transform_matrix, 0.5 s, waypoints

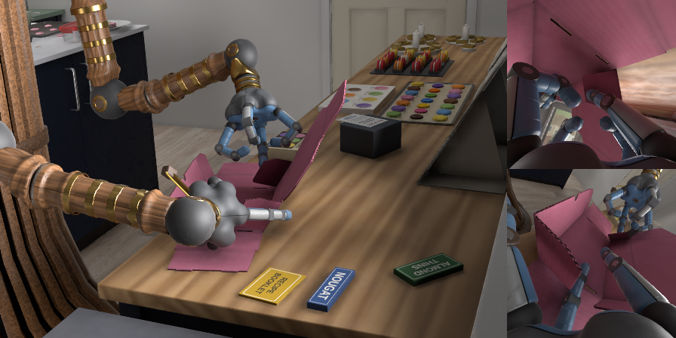R 633 -130 840, -23 91 -33, 97 25 0, 195, tips 0 -149 154, 32 6 190, -9 124 172, -20 0 187. L 636 70 874, 39 -57 -72, -7 76 -64, 14, tips 0 -1 178, 35 0 132, 0 -35 132, -34 0 132. Base. Camera 1238 -1339 1411, -38 86 -34, 92 39 -5
right matrix: -0.078 0.969 -0.234 0.633 0.322 0.246 0.914 -0.130 0.944 -0.004 -0.331 0.840; gripper: 0.195; thumb: 0.000 -0.149 0.154; index: 0.032 0.006 0.190; middle: -0.009 0.124 0.172; ring: -0.020 0.000 0.187
left matrix: -0.916 -0.071 0.394 0.636 -0.305 0.761 -0.572 0.070 -0.260 -0.645 -0.719 0.874; gripper: 0.014; thumb: 0.000 -0.001 0.178; index: 0.035 0.000 0.132; middle: 0.000 -0.035 0.132; ring: -0.034 0.000 0.132
base: 0.000 0.000 0.000

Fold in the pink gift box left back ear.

right matrix: -0.068 0.968 -0.240 0.631 0.289 0.250 0.924 -0.129 0.955 -0.006 -0.296 0.834; ring: -0.034 0.002 0.191
left matrix: -0.916 -0.071 0.394 0.629 -0.305 0.761 -0.572 0.087 -0.259 -0.645 -0.719 0.878; gripper: 0.015; thumb: 0.000 0.000 0.179; index: 0.034 0.000 0.132
